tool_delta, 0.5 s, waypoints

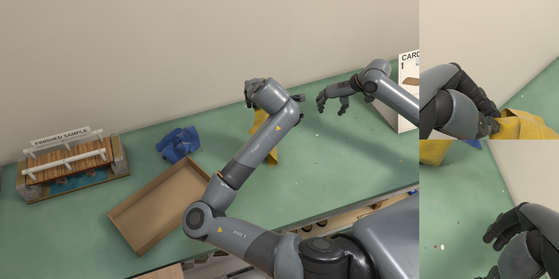R 392 931 879, 0 100 0, -93 0 38, 50, tips 17 14 124, 27 80 125, 6 80 125, -16 80 121. L 102 745 745, -3 98 19, 16 19 -97, 0, tips 15 -40 124, 24 -52 125, 6 -48 125, -13 -47 121. Camera 1027, -5 77 63, 100 7 0

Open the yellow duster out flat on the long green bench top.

R500500500t500499500i500501500m500501499r500500500 L499480457507502512500t503482493i499512495m500505497r500500500
